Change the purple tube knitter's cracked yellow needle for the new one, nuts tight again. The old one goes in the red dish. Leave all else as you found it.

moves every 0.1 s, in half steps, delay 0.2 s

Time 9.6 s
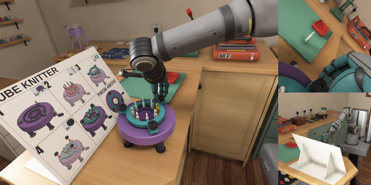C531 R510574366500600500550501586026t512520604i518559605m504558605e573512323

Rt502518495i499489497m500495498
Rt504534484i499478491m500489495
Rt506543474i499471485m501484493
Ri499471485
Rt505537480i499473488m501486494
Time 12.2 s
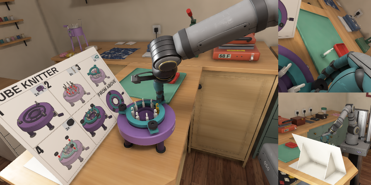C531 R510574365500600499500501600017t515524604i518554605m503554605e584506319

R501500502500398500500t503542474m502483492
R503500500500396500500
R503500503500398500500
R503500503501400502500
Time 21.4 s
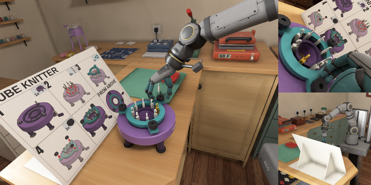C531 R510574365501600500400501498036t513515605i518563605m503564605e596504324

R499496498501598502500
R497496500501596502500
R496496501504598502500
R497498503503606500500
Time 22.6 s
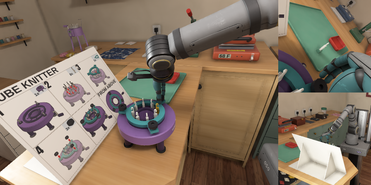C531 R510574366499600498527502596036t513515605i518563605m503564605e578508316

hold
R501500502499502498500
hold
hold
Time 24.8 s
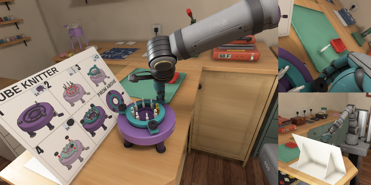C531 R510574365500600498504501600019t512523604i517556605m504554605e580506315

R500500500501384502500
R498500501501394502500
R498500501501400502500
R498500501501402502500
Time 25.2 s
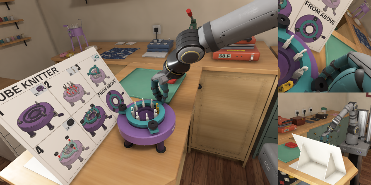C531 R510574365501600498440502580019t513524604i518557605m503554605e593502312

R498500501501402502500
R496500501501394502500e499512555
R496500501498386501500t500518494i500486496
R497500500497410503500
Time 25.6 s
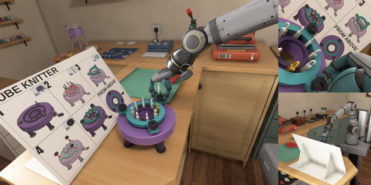C531 R511574365502600500407502537018t514524604i518557605m503554605e596501315

R497500500497444503500
hold
hold
hold
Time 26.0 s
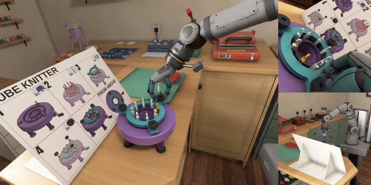C531 R511574365501600500400501492018t513524604i518556605m503554605e595504324

hold
R499500498500500500500t500511497i499493498m500497499
Rt500501500i500499500m500499500
Rt500499500i500501500m500501500
Rt500499500i500502500m500502500
Rt500499500i500502500m500503500
Rt500498500i500503500m500503500
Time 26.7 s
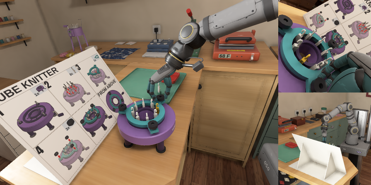C531 R510574365501600500401501490022t513522605i518557605m503555605e595504325

Rt500493500i500506500m500508500
Ri500505500
Rm501505500
Rt500498500
hold
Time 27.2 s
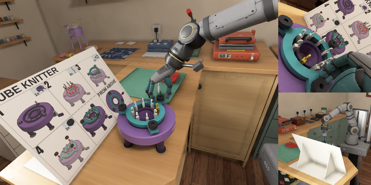C531 R510574365501600500401501490035t512516605i518563605m503563605e595504325

hold
R498500501500518500500
R498500501500556500500
R499500498500590500500
R499498498500604500500
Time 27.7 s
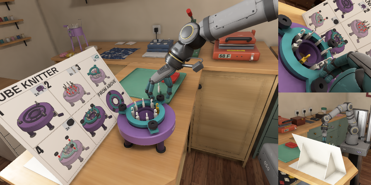C531 R510574365501600500400501495037t512514605i518564605m504564605e595504324

R499498498501602502500
R497496500501598502500
R496496501501596502500
R497496503501598502500
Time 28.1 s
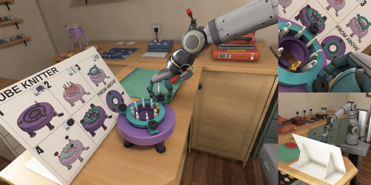C531 R510575365502600499412502548037t512514605i518564605m504564605e596501315

R498498504503608500500e461508490
R498498504506620501500
R497496503506628501500
R498496504504630499500
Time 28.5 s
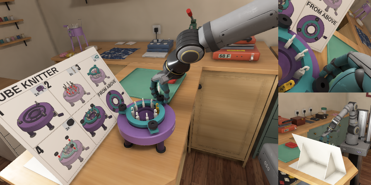C531 R510575365501600497451503587037t512514605i518564605m504564605e593502313

R498498504504632499500
R500498503503624497500
R500500500503590497500
R500500497502550499500
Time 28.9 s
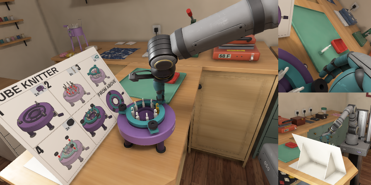C531 R510574366499600498522502598037t512514605i518564605m504564605e580506314

hold
hold
hold
R500500500499500498500
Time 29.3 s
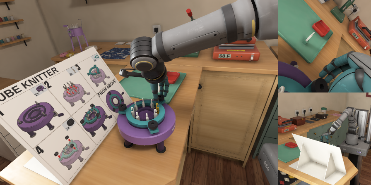C531 R510574366499600500550501587037t512514605i518564605m504564605e572511316

hold
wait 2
Rt500506500i499494500m500495500
hold
Rt500506500m500495500
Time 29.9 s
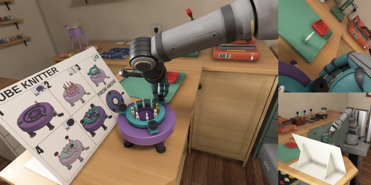C531 R510574366500600499550501586036t512515605i518564605m504563605e571512316

Rt500505500i500494500m500495500
Rt500505500i500494500m500495500
Rt500505500i500499500m500495500
Rt500502499i500497499m500499499
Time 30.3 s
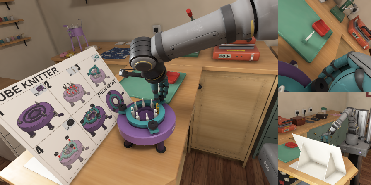C531 R510574366500600499550501586023t512521605i517557606m504557605e571512316

Rt501509498i500492498m500498499
Rt502516495i500487496m500495498
Rt502521493i499484495m500493497
R498500501500478500500i499485495
R500500503500440500500i499484495
R500498503500404500500m500494498
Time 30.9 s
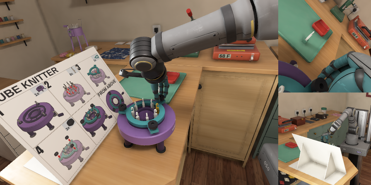C531 R510574366500600499550501587019t513523604i518556606m503555605e571512316

R501498502500382500500
R500498500500372500500
R500500500500370500500
R500500500500376500500
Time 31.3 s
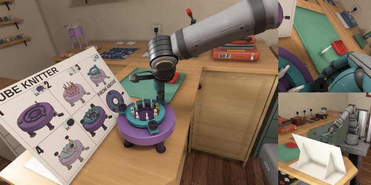C531 R510574366500600499501501600019t512523605i517555605m503554605e581506314

R500500500500386503500
R500500500500396503500
R498500501501402502500
R498500501501404502500
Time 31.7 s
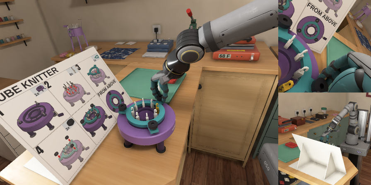C531 R510574365501600498437502578019t512524604i517556606m503554605e593502312

R498500501500400500500
R498500501498392501500
R498500501497390503500e488518567
R498500501498418504500
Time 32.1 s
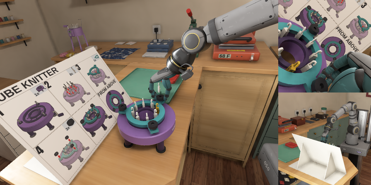C531 R510574365502600500406502534019t512524604i518556606m503554605e595501314

R498500501498452504500
hold
hold
R499500498497498500500
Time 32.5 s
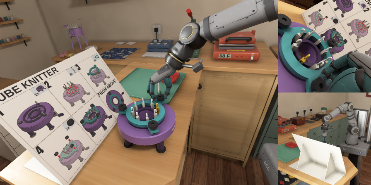C531 R510574365501600501400501491019t513523604i518556606m503554605e594504322

hold
Rt501519494m501496499
Rt500509497i500493498m500498499
Rt501500500i500501500m500500499
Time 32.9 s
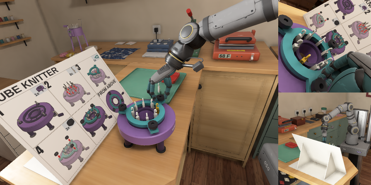C531 R510574365501600500401501490019t513523604i518556606m503554605e594504323

Rt501499500m500501500
Rt501499500i500502500m500502500
Rt500498500i500502500m500502500
Rt500497500i500503500m500503500
R498500501t500493500i500506500m500507500
Rt500495500
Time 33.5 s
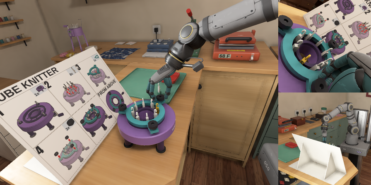C531 R510574365501600500401501490024t513520604i518559606m503556605e594504323

hold
hold
Rm501501501
hold
R500500500500526500500
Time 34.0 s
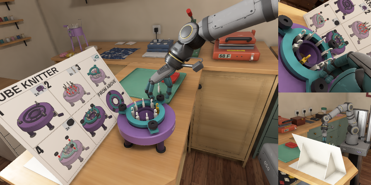C531 R510574365501600500401501490036t512515604i518564606m503563605e593504323

R500500500500566500500
R502500499500594500500
R499500498500602500500
R497498500500600500500
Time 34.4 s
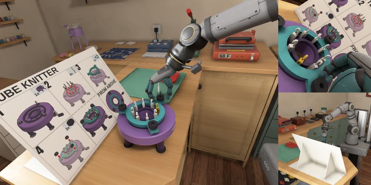C531 R510574365501600500400501510036t512515604i518564606m504564606e594503321

R497498500501598502500
R497496500501598502500
R497496500504600502500
R497496503503610500500e457508489
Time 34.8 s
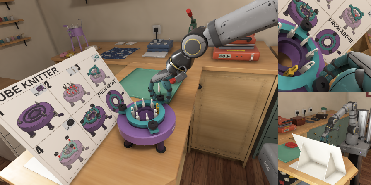C531 R510575365502600498421503561036t512515604i518564606m504563606e595501313

R497496505504620499500
R497496505504628499500
R498498504504632499500
R498498501504632499500
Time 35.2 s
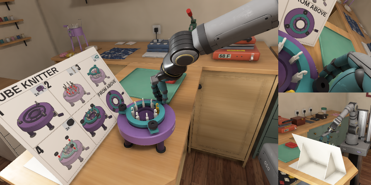C531 R510574365500600497471503596036t512515604i518564606m504563606e590502312

R502498499503620497500
R500500497503582497500
hold
hold
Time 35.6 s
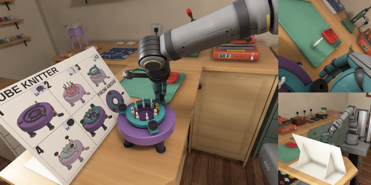C531 R510574366499600499540502592036t512515604i518564606m504563606e575508313

hold
hold
Rt500501500i500497500m500498500
Rt500505500i500494500m500494500
Ri500494500
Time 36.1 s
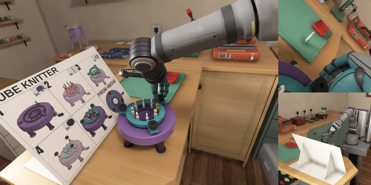C531 R510574366499600500550500587036t512515604i518564606m504563606e571511314

Rt500505500i500493500m500494500
Rt500504500i500493500m500494500
Rt500504500i500498499m500494499
Rt500504500m500500499
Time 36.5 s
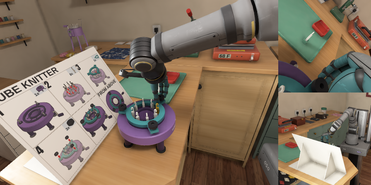C531 R510574366500600500550500587025t513520605i518558606m504557606e571511314

Rt500505499i500493498m500497499
Rt501512497i499487497m500494498
Rt502518494i499482495m500491497
Rt502519494m500491497
R499500498500472500500
R500500500498432501500
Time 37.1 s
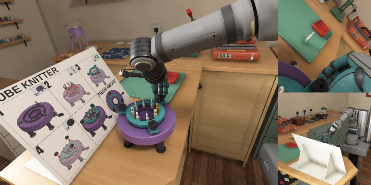C531 R510574366500600500550500587020t513523604i518555606m504555606e571511314

R502500499498396501500
R502500499500378500500t501518494i499485495m500493497
R500500497500372500500i499486496
R499500498500370500500t500519493i499485495
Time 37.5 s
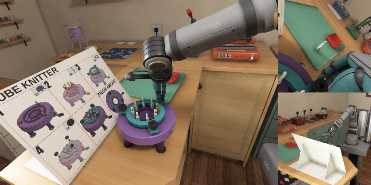C531 R510574366499600499515501599019t514522605i518555605m503554605e577507312

R500500497500376500500
R502500499500386500500
R502500499501396502500t500518494
R500500500501402502500
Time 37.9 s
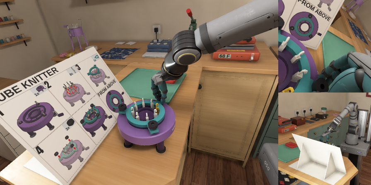C531 R510574365501600498447502585019t514523604i518555606m502555605e591502311

R501500502501404502500
R500500503501400502500
R500500503498388501500
R498498501500394503500
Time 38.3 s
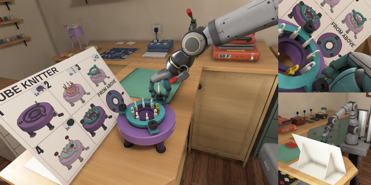C531 R510574365502600500410502544019t513524604i518555606m502555605e595501313

R498496501498424504500
R498494501
R498494501498484501500t499518494m501493497
hold
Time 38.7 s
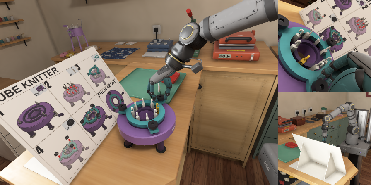C531 R510574365501600501400501494019t514523604i518555606m503555605e592503320

hold
hold
Rt499512497i500491498m501496499
Rt500502500i500498500m500499500
Rt500499500i500501500m500501500
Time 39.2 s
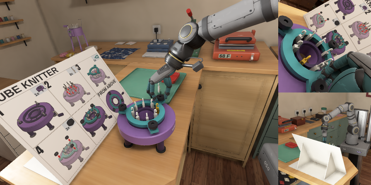C531 R510574365501600500401501490019t513523604i518554606m503554605e592504321

Rt500499500i499502500m500502500
Rt500499499i500502499m500502499
Rt500498500i500502500m500503500
Rt500493500i500508499m500507500
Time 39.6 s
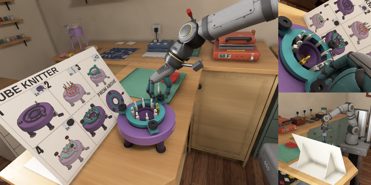C531 R510574365501600500401501490023t514520605i518556606m503556605e592503321

Rt499494500
Rt499497500i500505500
hold
hold
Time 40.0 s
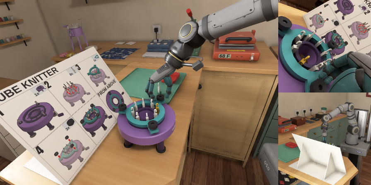C531 R510573365501600500401501490034t513515604i518562605m503562605e592503321

R500502500
R501502502500516500500
R501502502500552500500
R501500502500586500500
R500498500500602500500
R499498498501602502500
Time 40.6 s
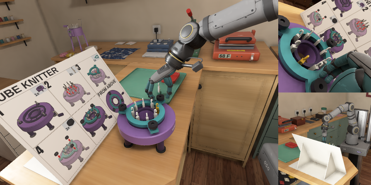C531 R510574365501600500400501499036t513515604i518564606m503563605e592503320

R497498500501598502500
R496496501501596502500
R496496501501598502500
R497498503503608500500
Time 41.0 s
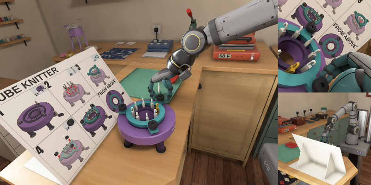C531 R511574365502600498415502552036t513515604i518564606m503563605e595501313

R498498504506618501500
R498496504506626501500e432524509
R498496504506630501500
R500496503504632499500
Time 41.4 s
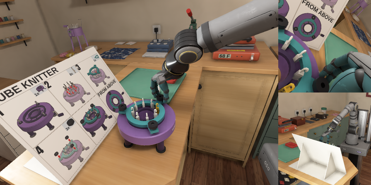C531 R510574365501600497458503590036t513515604i518564606m503563605e590502311

R500498503502628499500
R500500500502594499500
R499502498500554497500
hold
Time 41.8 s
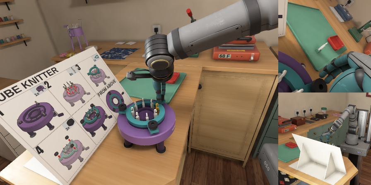C531 R510573366499600499528501596036t513515604i518564606m503563605e577508313

hold
R501500502500502500500
hold
hold
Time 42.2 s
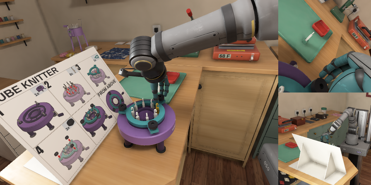C531 R510574366500600499550501587036t513515604i518564606m503563605e571512315

Rt500505500i500494500m500495500
hold
Rt500505500i500493500m500495500
Rt500504500i500493500m500495500
Rt500504500i500493500m500495500
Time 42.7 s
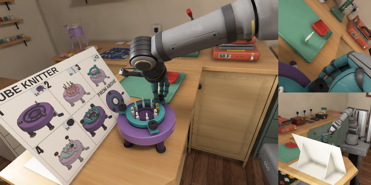C531 R510574366499600499550501586028t513519604i518559606m503559605e571511315

Rt500499500i500498499m500495500
R500500500500482500500m500495500
R500500500500444500500t500505499i499494498m500499499
R500498500500406500500t501513497i499489497m500498498
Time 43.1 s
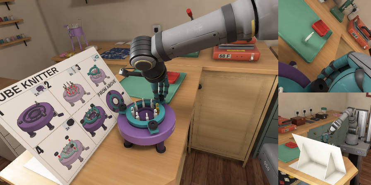C531 R510574366499600499550501586023t513519605i518556606m503555606e571511315

R499498498500382500500t501517496i499486497m501496498
R499498498500372500500t501515496i500488497
R500500497500370500500t501517495i500486496m501495498
R502500499500374500500t501518495i499485495m500494498
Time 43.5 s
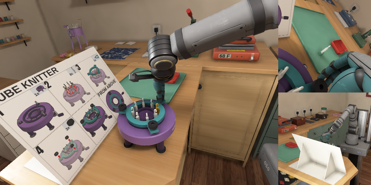C531 R510574366500600499502501600020t513521604i518554606m503554605e580506313

R500500497500384500500t501520494i498484494
R502500499501394502500
R500500500501402502500i499483494
R501500502500404503500i500482494
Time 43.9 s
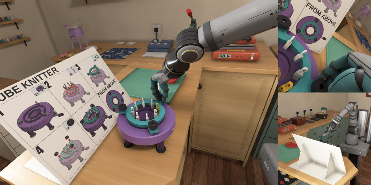C531 R510574365501600499438502578020t513522604i517555606m503554605e592502311

R500500503498404501500
R498500501498394501500
R498500501498388501500
R498498501498414504500
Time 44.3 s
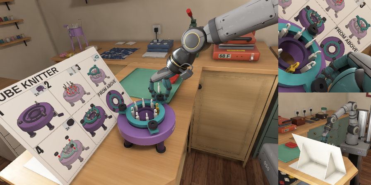C531 R510574365502600500406502535019t513523604i518555606m503554605e595501314

R498498501498448504500
hold
hold
Rt501513497i499487496m500497499
